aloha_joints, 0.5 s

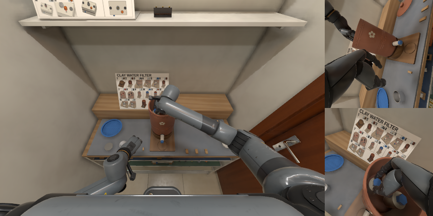R joints 40 27 -53 99 32 -71 65, 571 42 333, -18 27 -95, 98 12 -16, 11, tips 15 25 123, 25 60 126, 6 44 72, -13 40 63. L joints -17 55 -52 130 -34 -52 41, 365 165 253, 34 30 -89, -81 58 -12, 20, tips 17 -21 124, 26 -72 125, 6 -44 74, -13 -40 66. Torso joints 926. Base. Head 0 50. Camera 127 1 876, 64 0 -77, 0 -100 0
[-0.290, 0.953, -0.911, 2.276, -0.596, -0.904, 0.708, 0.21, 0.017, -0.021, 0.124, 0.026, -0.072, 0.125, 0.006, -0.044, 0.074, -0.013, -0.040, 0.066, 0.701, 0.467, -0.927, 1.732, 0.554, -1.241, 1.136, 0.11, 0.015, 0.025, 0.123, 0.025, 0.060, 0.126, 0.006, 0.044, 0.072, -0.013, 0.040, 0.063, 0.926, 0.000, 0.000, 0.000, 0.000, 0.873]

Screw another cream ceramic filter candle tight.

[-0.291, 0.952, -0.913, 2.279, -0.598, -0.907, 0.707, 0.21, 0.017, -0.021, 0.124, 0.026, -0.072, 0.125, 0.006, -0.044, 0.074, -0.013, -0.041, 0.066, 0.653, 0.389, -0.936, 1.743, 0.338, -1.413, 1.485, 0.00, 0.018, 0.041, 0.120, 0.023, 0.038, 0.118, 0.006, 0.044, 0.066, -0.013, 0.041, 0.058, 0.925, 0.000, 0.000, -0.001, 0.003, 0.872]
